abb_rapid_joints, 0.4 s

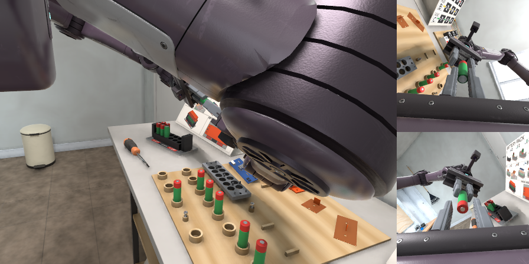R joints 55 47 -96 89 19 53 97, 474 -2 226, 0 99 17, 85 9 -51, 36. L joints 65 59 -92 100 -12 44 -65, 478 50 238, 0 -98 -17, -50 -15 85, 17. Torso joints 840. Base. Camera 118 -520 389, 49 81 -34, 86 -50 5
T_ROB_R: MoveAbsJ [54.7,46.9,-95.7,88.8,19.4,53.0,96.6], vmax, fine, tool0;
T_ROB_R: g_MoveTo 35.8;
T_ROB_L: MoveAbsJ [65.3,59.2,-91.6,99.8,-11.5,44.3,-64.6], vmax, fine, tool0;
T_ROB_L: g_MoveTo 16.8;
Set_torso [839.9];
Set_base [0.0,0.0,0.0];

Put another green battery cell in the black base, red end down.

T_ROB_R: MoveAbsJ [59.7,53.6,-101.6,91.4,17.6,53.7,96.0], vmax, fine, tool0;
T_ROB_L: MoveAbsJ [73.2,65.4,-96.2,99.7,-19.4,47.7,-67.5], vmax, fine, tool0;
T_ROB_L: g_MoveTo 0.0;
Set_base [-0.1,0.1,0.0];
